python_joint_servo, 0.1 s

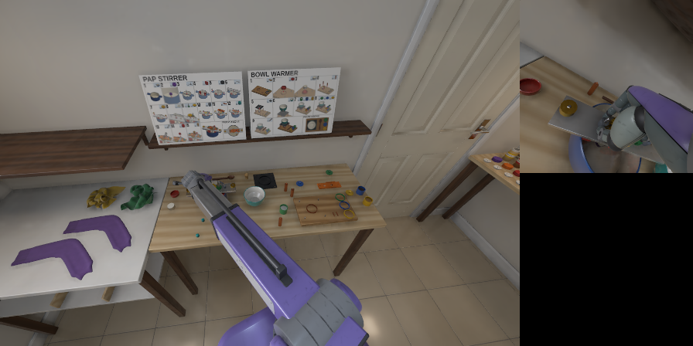R joints -13 81 173 -31 -50 57, 803 107 108, 9 4 -99, 87 -49 6, 0, tips 15 35 121, 15 66 123, 7 32 73, -7 29 66, -17 31 58. Torso joints 708. Base. Camera 31 136 892, 66 -31 -69, -43 -90 0
arm.servo_j([-0.219, 1.406, 0.173, -0.532, -0.872, 0.993])
arm.gripper.move(0.000)
arm.move_thumb(0.015, 0.035, 0.121)
arm.move_index(0.015, 0.066, 0.123)
arm.move_middle(0.007, 0.032, 0.073)
arm.move_ring(-0.007, 0.029, 0.066)
arm.move_little(-0.017, 0.031, 0.058)
torso.move(0.708)
base.move(0.000, 0.000, 0.000)

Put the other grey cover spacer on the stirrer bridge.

arm.gripper.move(0.011)
arm.move_thumb(0.015, 0.027, 0.121)
arm.move_index(0.014, 0.073, 0.123)
arm.move_middle(0.007, 0.034, 0.080)
arm.move_ring(-0.008, 0.029, 0.071)
arm.move_little(-0.017, 0.030, 0.063)
